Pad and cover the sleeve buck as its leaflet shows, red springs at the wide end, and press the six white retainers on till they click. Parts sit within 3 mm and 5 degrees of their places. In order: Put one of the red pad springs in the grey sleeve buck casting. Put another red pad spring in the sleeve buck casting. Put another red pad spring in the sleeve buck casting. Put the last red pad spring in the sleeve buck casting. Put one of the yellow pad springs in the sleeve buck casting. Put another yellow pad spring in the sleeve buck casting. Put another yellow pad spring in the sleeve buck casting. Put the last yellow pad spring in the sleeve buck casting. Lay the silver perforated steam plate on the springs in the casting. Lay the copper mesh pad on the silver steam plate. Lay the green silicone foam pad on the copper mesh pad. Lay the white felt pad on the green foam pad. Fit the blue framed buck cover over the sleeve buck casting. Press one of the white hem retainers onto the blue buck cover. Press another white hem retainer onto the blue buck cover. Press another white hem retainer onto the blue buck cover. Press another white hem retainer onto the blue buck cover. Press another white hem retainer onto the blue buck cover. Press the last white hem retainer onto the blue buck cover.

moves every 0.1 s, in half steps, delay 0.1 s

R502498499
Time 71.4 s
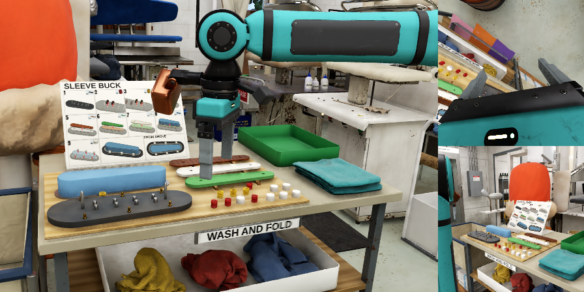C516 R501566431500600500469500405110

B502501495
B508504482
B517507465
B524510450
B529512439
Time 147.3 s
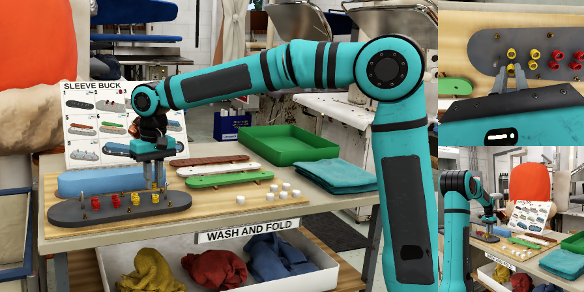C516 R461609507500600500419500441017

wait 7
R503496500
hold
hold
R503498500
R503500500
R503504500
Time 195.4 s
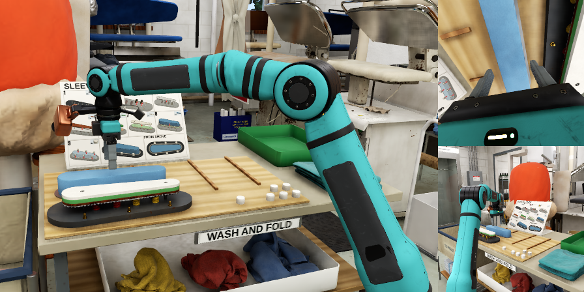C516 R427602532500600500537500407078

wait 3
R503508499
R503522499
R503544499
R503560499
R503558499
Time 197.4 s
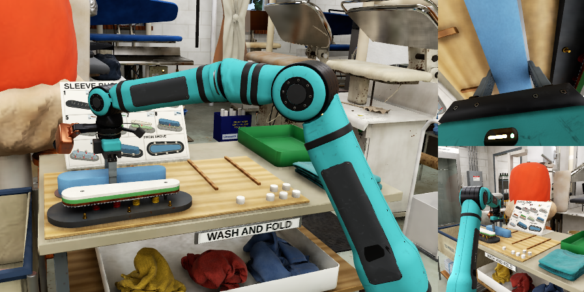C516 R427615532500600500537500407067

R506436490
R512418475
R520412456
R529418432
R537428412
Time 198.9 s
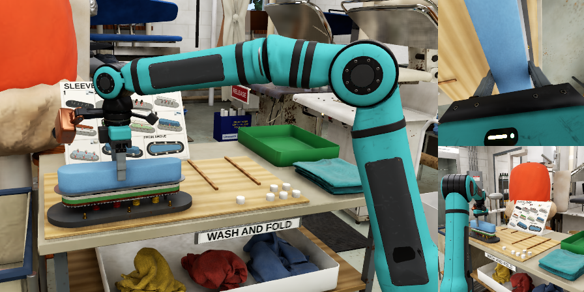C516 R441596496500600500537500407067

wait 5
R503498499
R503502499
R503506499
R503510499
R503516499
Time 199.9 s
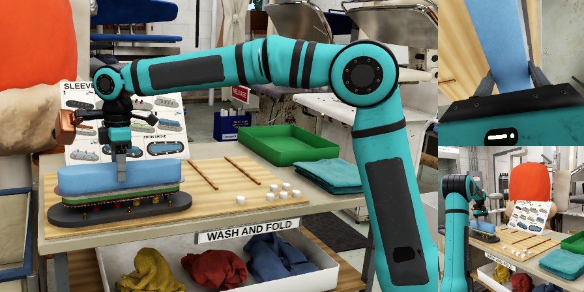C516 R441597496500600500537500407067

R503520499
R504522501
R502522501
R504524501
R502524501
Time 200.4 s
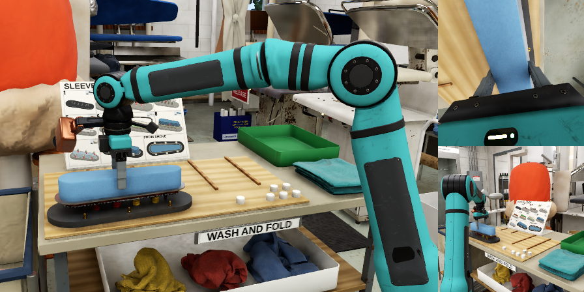C516 R441603496500600500537500407067

R503524499
R502522501
R502522501
R502522501
R504514500
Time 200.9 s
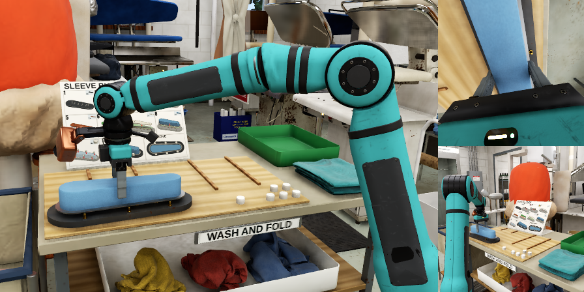C516 R441608496500600500537500407067

hold
hold
hold
hold
R502498501500500500514
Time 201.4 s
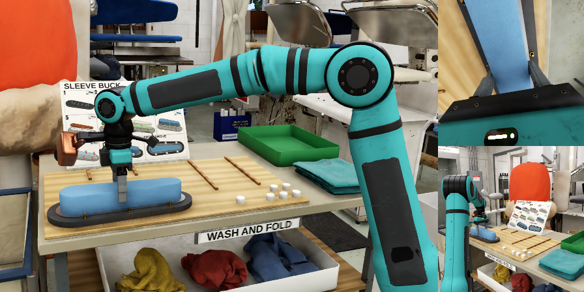C516 R441610496500600500537500407067

R502498501500500500508
hold
hold
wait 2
R502492501
R502482501
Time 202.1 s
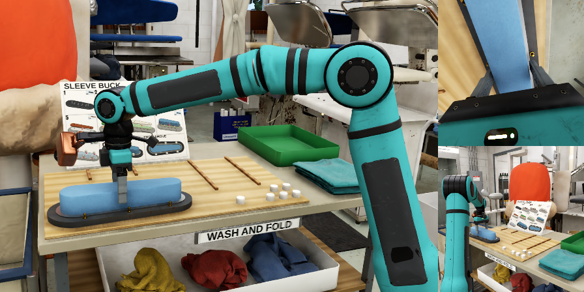C516 R441611496500600500537500407075

R503464499
R503442499
R506436500
R512446503502504501500
R531468508500514500500
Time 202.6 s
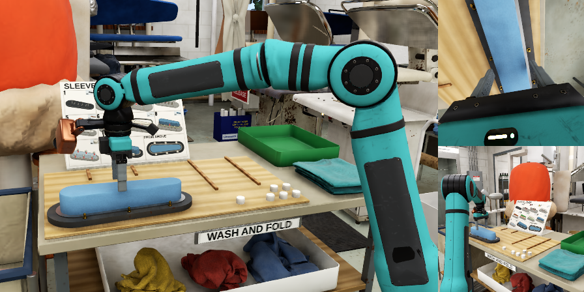C516 R441601496500600500537500407075

R559484515500528500500
R592492521500542500460
R621494528500556500500
R638496532500564500500
R644498534500568500500
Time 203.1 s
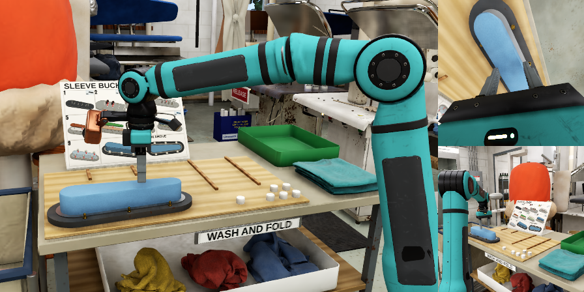C516 R458599500500600500510500401039

R648498535500570500500
R650498536500570500500
R650500536502572500500
R649502535502570499500
R647516534502570499500
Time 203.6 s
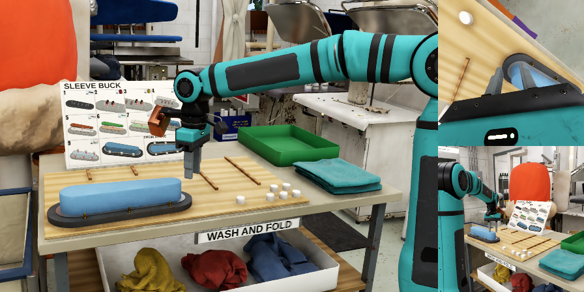C516 R493599508499600500453499412035

R642536533501566497500
R627558530501560497500
R600574526500548497500
R569570516501532499500
R537552509501518498500
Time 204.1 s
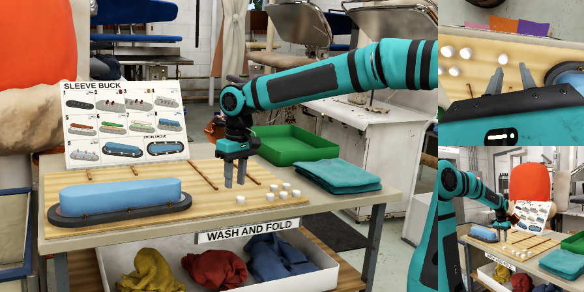C516 R516610514499600499423499437035

R518528504
hold
R503502500
hold
hold
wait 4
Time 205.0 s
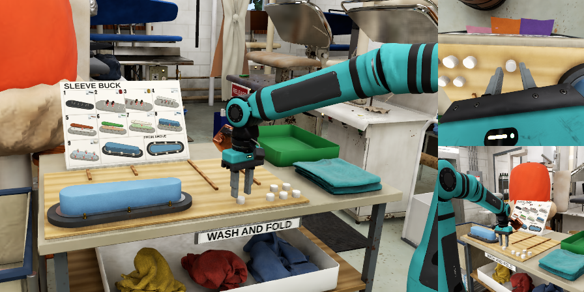C516 R520615515500600500419500441035

R501498498
R500498497
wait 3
R501508498
R501516498
R501522498
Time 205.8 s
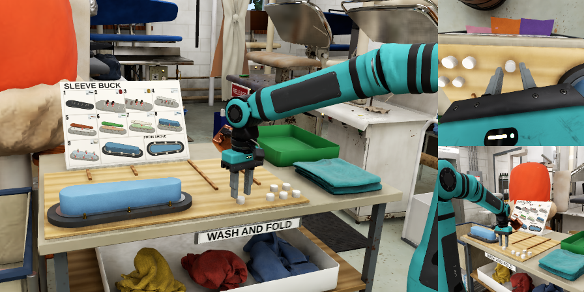C516 R519616515500600500419500441035

R501520498
R501514498
R501506498500500500482
hold
hold
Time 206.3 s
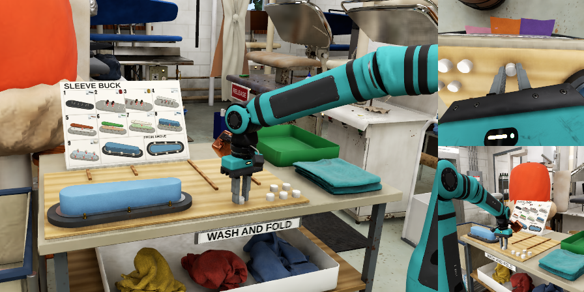C516 R519619515500600500419500441023

hold
R503500500500500500492
hold
R503498500
R500490500
R497478498
R483450493
R465424484
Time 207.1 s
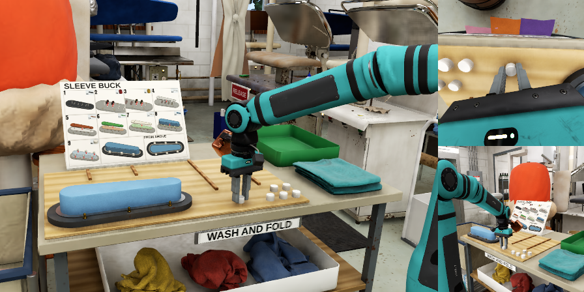C516 R519618515500600500419500441023

R433406473
R404406459
R378426450
R363452444
R358480443499500502500
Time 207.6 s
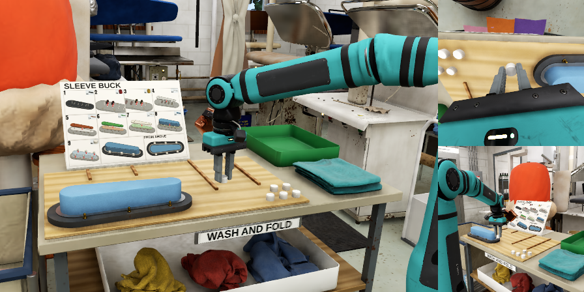C516 R504601509500600501419501441023

R363498444
R386506453
R410508464
R445506477
R472506487
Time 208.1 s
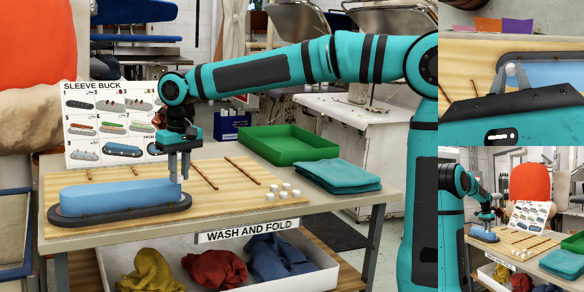C516 R477599498500600500420501441023

hold
hold
hold
R502498501
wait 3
R501504498
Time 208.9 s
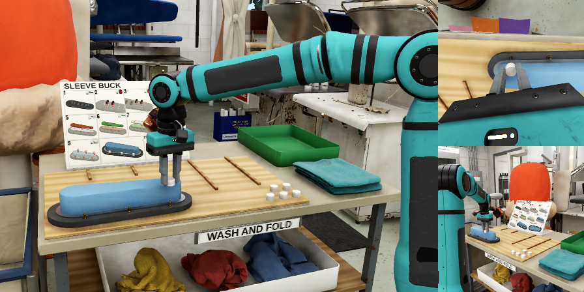C516 R473600497500600500419500441023

R503514500
R503530500
R503542500
R501546498
R501544498
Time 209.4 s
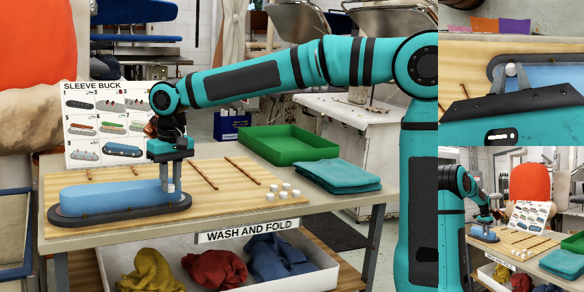C516 R473606497500600500419500441023

R503536500
R503528500
R503522500
R502518501
R502512501
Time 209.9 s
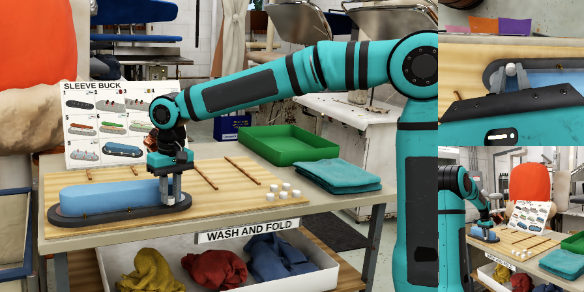C516 R473614496500600500419500441023

hold
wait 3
R501502498500500500515
R501498498500500500509
hold
R503492500
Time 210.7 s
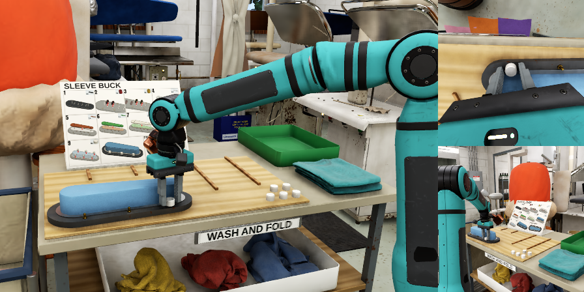C516 R473615496500600500419500441035

R503486500
R503476500
R503452500
R503430500
R503428500
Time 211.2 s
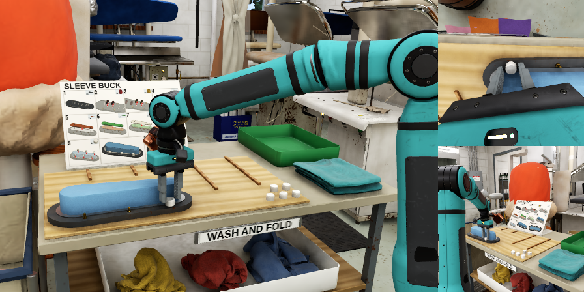C516 R473611496500600500419500441032

R504442501500498500500
R518468506500496500500
R538490513500492500500
R569506525500486500500
R596516536500480500500
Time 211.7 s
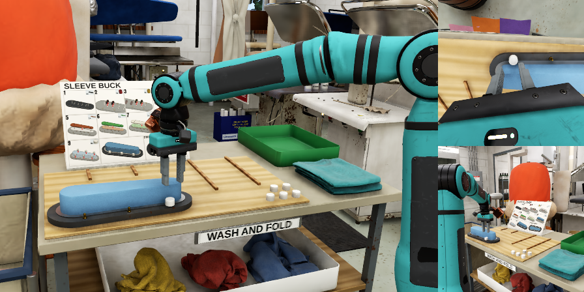C516 R476601497500600500421500439032

R620522545500474500500
R634524550500470500500
R640526552501468499500
R642526551501468499500
R643526550502470499500
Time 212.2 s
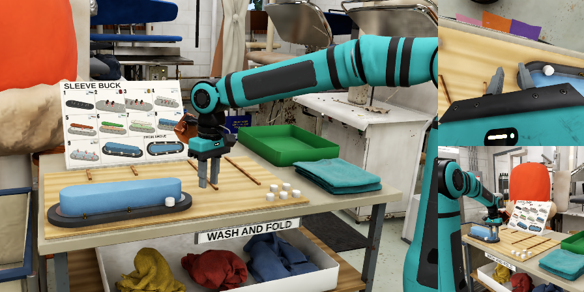C516 R500606507500600499434499425032

R642526550502470499500
R638526551502470499500
R630526548502472499500
R607524538502476499500
R582520529502482499500
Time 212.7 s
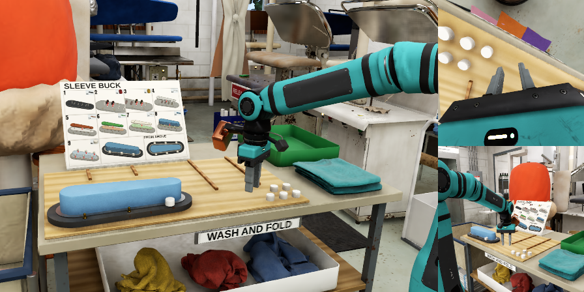C516 R530612518500600500452499412032

R549512518502488499500
R527506510
hold
hold
hold
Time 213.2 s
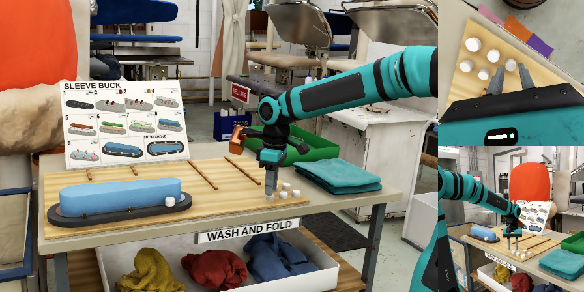C516 R541615522500600500460500408032

hold
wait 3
R501508497
R501516497
R502522499
R500522500
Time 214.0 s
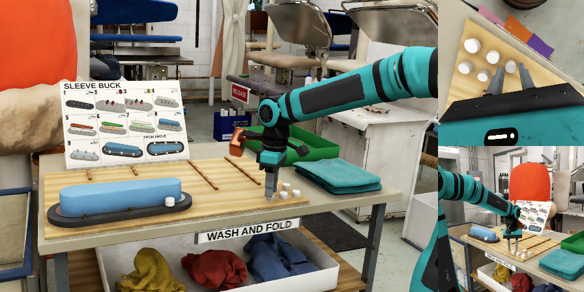C516 R541617522500600500460500408032

R502516499
R501508497500500500485
hold
hold
hold
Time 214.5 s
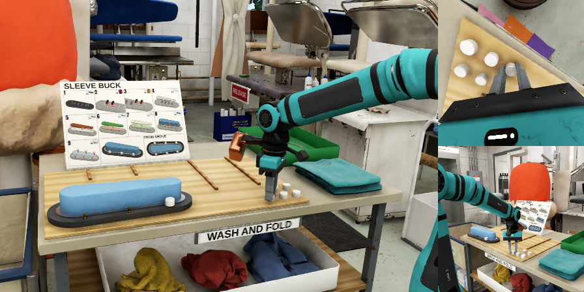C516 R541620522500600500460500408023

hold
R502498499500500500492
R502496499
R500488500
R497476499500502500500
R483450496500506500500
R463426496500512500500
R428406495500524500500
R397404493500534500500
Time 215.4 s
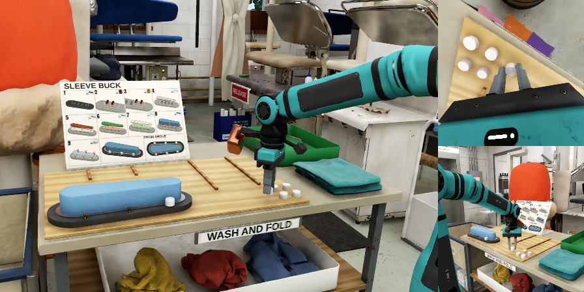C516 R538613522500600500457500410023

R369422491500542500500
R352446490498548501500
R345472490498550501500
R343488489498552501500
R343496487501552501500
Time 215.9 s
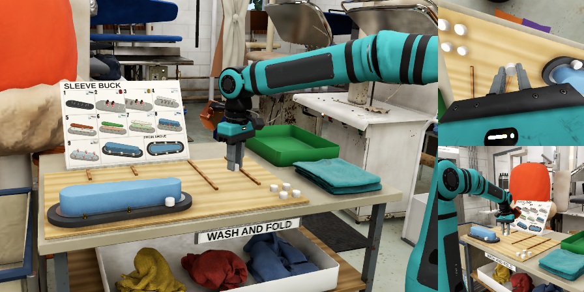C516 R511597520500600500432500427023

R345498488501552501500
R346500489500550503500
R355502491499548502500
R379508492499540502500
R409514493499530502500
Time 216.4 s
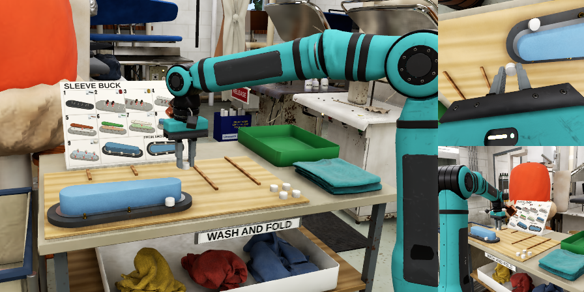C516 R478597518500600500409501458023

R444514495499518502500
R472510497
R490506499500504500500
hold
hold
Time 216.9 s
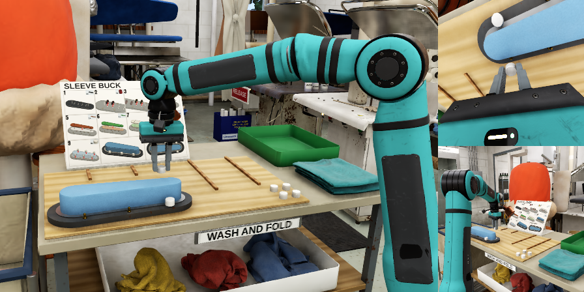C516 R465600517500600500404500471023

hold
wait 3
R504504499
R504514499
R504528499
R502540499
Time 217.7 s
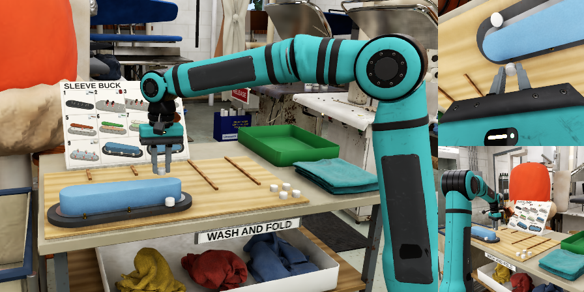C516 R465602517500600500404500472023

R500546500
R500546500
R502538499
R502528499
R502522499
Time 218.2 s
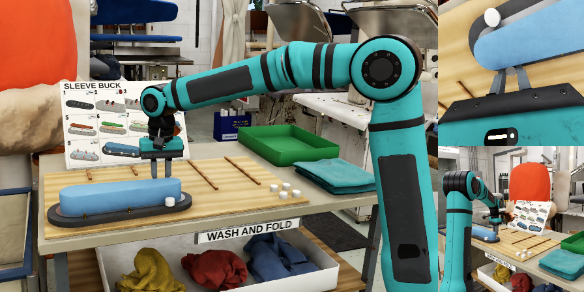C516 R465612517500600500404500472023

R502518501
R502512501
hold
hold
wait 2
R502500499500500500515
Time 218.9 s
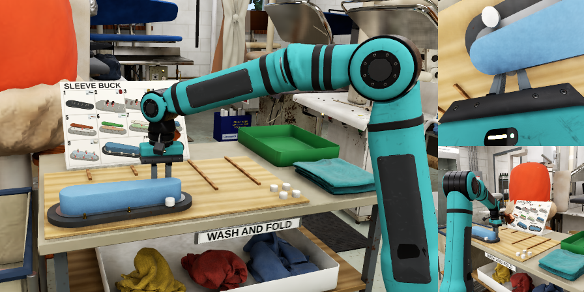C516 R465614517500600500404500472023

R502498499500500500509
hold
R502492499
R500486500
R500476500
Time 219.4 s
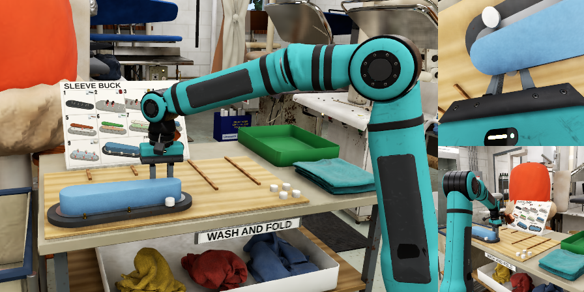C516 R465614517500600500404500472032

R502450501
R502428499
R504422499
R508432500499498502500
R525456505500492500500
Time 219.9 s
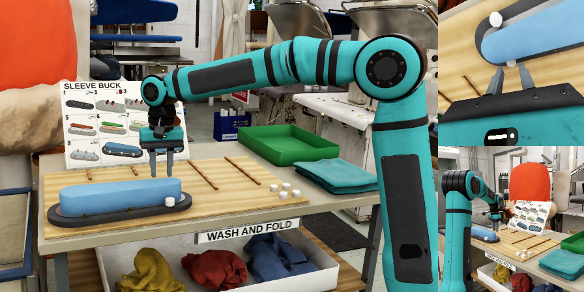C516 R465603517500600500404500472032

R545476511500486500500
R578492520500478500500
R603498527500470500500
R625498532500462500500
R635498535500458500500
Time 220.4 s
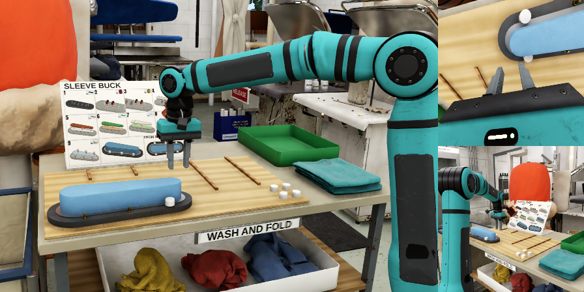C516 R479599521500600500409500458032

R641500536500458500500
R642502536500458500500
R642512537503456499500
R641524537503456500500
R642536536501456499500
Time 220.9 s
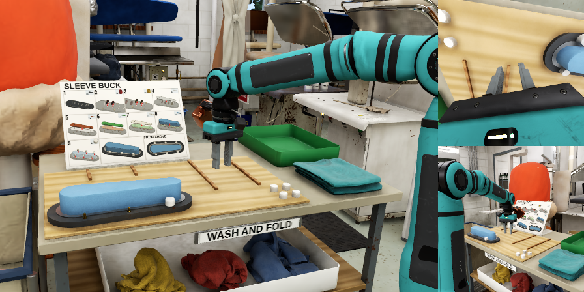C516 R509600529499600500428499431032

R641544535501458499500
R635546534502460499500
R627548532502462499500
R603544525502468499500
R578538519501476497500
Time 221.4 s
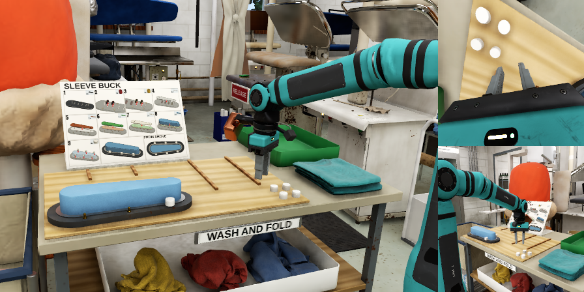C516 R538610536499600500452499412032

R547526512501486497500
R522514505
R509506500500498500500
hold
hold
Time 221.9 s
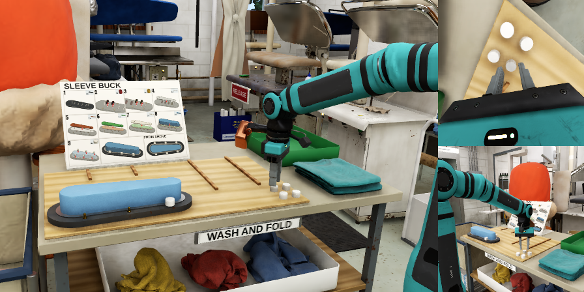C516 R546615539500600500460500408032

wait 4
R499506498
R499514498
R499522498
R500522500
R502514499
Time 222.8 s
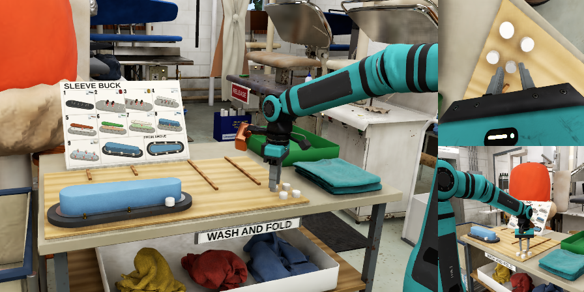C516 R546617539500600500460500408032

R502506499500500500485
R501500497
hold
hold
hold
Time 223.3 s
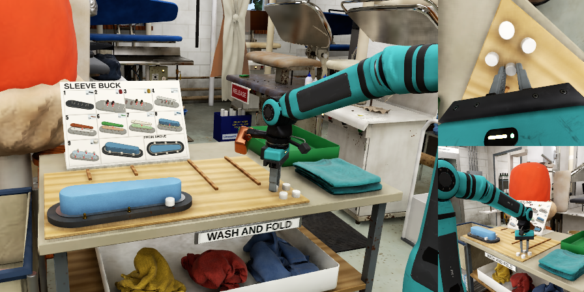C516 R546619539500600500460500408023

R501498497500500500492
hold
R499490498
R497478497
R483450490502504499500
R462424477502508499500
R429404459500514500500
R401402442500520500500
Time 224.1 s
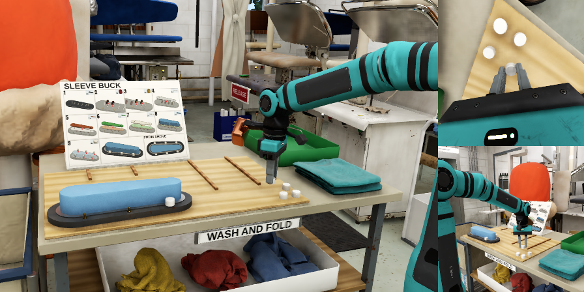C516 R542611536500600500457501410023

R377422430498526501500
R364446422498528501500
R357472421498530501500
R356486418499530503500
R356496420500530503500
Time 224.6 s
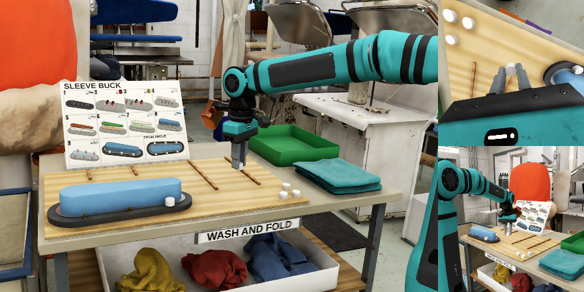C516 R514597522501600501441501420023

R357498419500530503500
R355500419498530501500
R356500419499530501500
R356500418499530501500
R357500420499530501500
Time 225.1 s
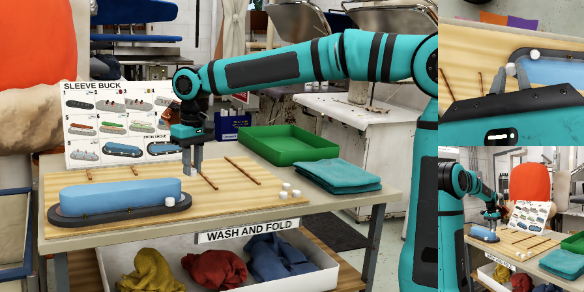C516 R483597505500600501424501435023

R358500420499530502500
R364502424499528502500
R384510436499524502500
R411516450499518502500
R444516468499512502500
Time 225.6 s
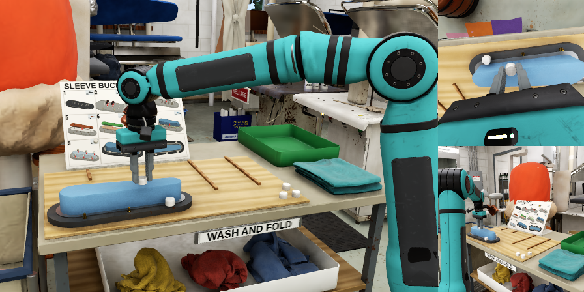C516 R455598489500600501412501452023

R473512483
hold
R498500499
hold
hold
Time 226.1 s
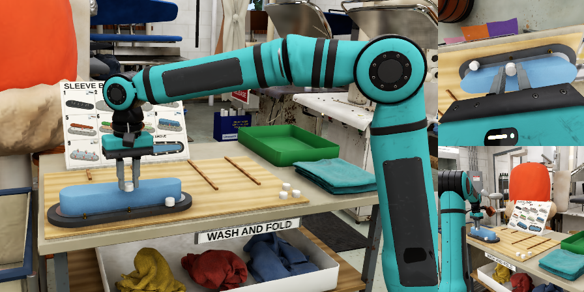C516 R449600486500600500411500455023

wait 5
R504496502
R505496503
hold
hold
hold
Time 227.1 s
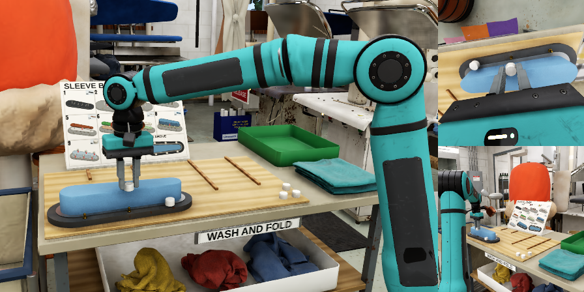C516 R449600486500600500411500455023

R503504499
R503514499
R503530499
R502542501
R502548501
R502546501
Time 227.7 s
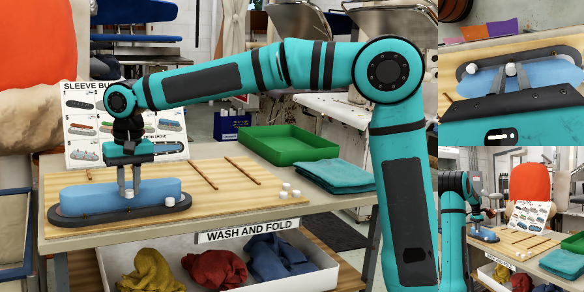C516 R449606486500600500411500455023

R503536499
R503528499
R502520501
R502518501
R502512501
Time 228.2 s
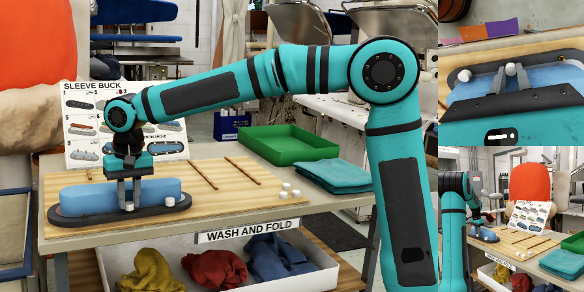C516 R449614486500600500411500455023

hold
hold
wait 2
R502500501500500500514
R502498501500500500509
hold
